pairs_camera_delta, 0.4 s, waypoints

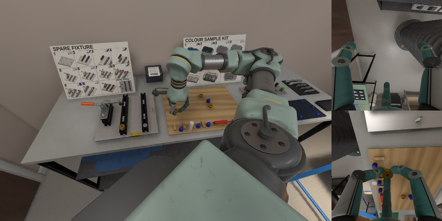R 48 -1 588, 0 66 76, 42 -69 60, 19, tips 0 -16 146, 17 9 146, -15 10 146. L -437 221 109, 0 66 75, 73 -51 45, 142, tips 0 82 147, 71 -41 147, -71 -41 147. Base. Head -43 49. Camera 551, 0 -66 -75

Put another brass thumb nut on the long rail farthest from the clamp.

R: position x=-98 y=+26 z=-19 rotation rx=-0.3 ry=-25.6 rz=-28.8 grip=-15 thumb thumb_x=+0 thumb_y=+11 thumb_z=-5 index index_x=-17 index_y=-9 index_z=-9 middle middle_x=+15 middle_y=-7 middle_z=-7 | L: position x=+0 y=+0 z=+0 rotation rx=+0.1 ry=+0.0 rz=+0.0 | base forward=+0 left=+0 turn_left=+0.0
